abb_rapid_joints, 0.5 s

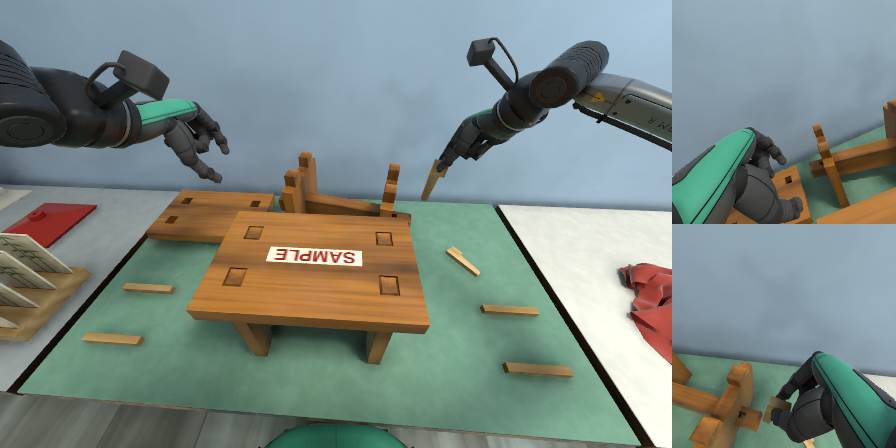R joints 92 63 -76 103 -106 68 -108, 570 -222 1076, 4 43 -90, 93 -34 -12, 2, tips 15 32 124, 16 53 126, 7 45 63, -10 42 56, -22 42 51. L joints 94 79 -72 133 63 -60 65, 480 194 1131, 28 -26 -92, -96 -1 -29, 29, tips 15 -16 125, 15 -77 125, 6 -43 74, -10 -40 66, -21 -39 60. Torso joints 274. Base. Head 0 39. Camera 126 0 1332, 71 0 -70, 0 -100 0
T_ROB_R: MoveAbsJ [92.4,62.8,-76.1,103.4,-106.3,68.3,-107.9], vmax, fine, tool0;
T_ROB_R: g_MoveTo 1.8;
T_ROB_R: Set_thumb [14.7,32.2,124.1];
T_ROB_R: Set_index [16.4,52.6,125.9];
T_ROB_R: Set_middle [6.6,45.3,62.6];
T_ROB_R: Set_ring [-9.9,41.9,56.1];
T_ROB_R: Set_little [-21.7,41.8,50.7];
T_ROB_L: MoveAbsJ [94.0,79.3,-72.1,133.0,63.1,-60.3,64.6], vmax, fine, tool0;
T_ROB_L: g_MoveTo 29.2;
T_ROB_L: Set_thumb [15.0,-16.2,124.5];
T_ROB_L: Set_index [14.7,-77.3,125.1];
T_ROB_L: Set_middle [6.4,-43.5,74.1];
T_ROB_L: Set_ring [-9.9,-40.2,66.0];
T_ROB_L: Set_little [-21.5,-39.0,59.5];
Set_torso [274.4];
Set_base [0.0,0.0,0.0];
Set_head [0.0,39.1];

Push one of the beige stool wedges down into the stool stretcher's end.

T_ROB_R: MoveAbsJ [89.0,63.1,-78.0,104.6,-110.9,63.7,-109.0], vmax, fine, tool0;
T_ROB_R: g_MoveTo 0.0;
T_ROB_R: Set_thumb [19.7,61.1,112.1];
T_ROB_R: Set_index [22.7,23.6,110.9];
T_ROB_R: Set_middle [6.6,44.4,63.2];
T_ROB_R: Set_ring [-9.9,42.9,56.1];
T_ROB_R: Set_little [-21.0,40.9,51.4];
T_ROB_L: MoveAbsJ [94.1,79.3,-72.1,134.1,61.4,-61.8,65.6], vmax, fine, tool0;
T_ROB_L: g_MoveTo 29.6;
T_ROB_L: Set_thumb [15.3,-16.8,123.7];
T_ROB_L: Set_index [14.5,-77.7,125.1];
T_ROB_L: Set_middle [6.4,-43.1,73.9];
T_ROB_L: Set_little [-21.1,-38.3,58.8];
Set_base [-0.1,0.0,0.0];
